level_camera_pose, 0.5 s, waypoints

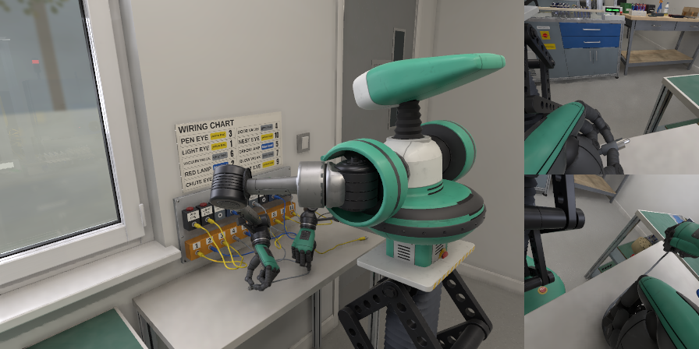R 138 650 1053, 1 100 -1, -41 -1 -91, 0, tips 21 44 80, 17 48 125, 6 44 74, -10 40 66, -22 38 60. L -54 590 847, -45 78 -44, -70 0 71, 2, tips 18 -34 106, 18 -57 108, 7 -45 63, -11 -43 56, -22 -42 51. Base. Camera 666, -1 27 96, 100 5 0
R535662513501600499459499409000t500500500i500500500m500500500r500500500l500500500 L487648462455578456430500571002t500500500i500500500m500500500r500500500l500500500 B500500500

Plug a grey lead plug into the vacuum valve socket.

R535663513t501500500 L487644462453575454430500571000t501496498i500504498m500501500r500500501l500500501
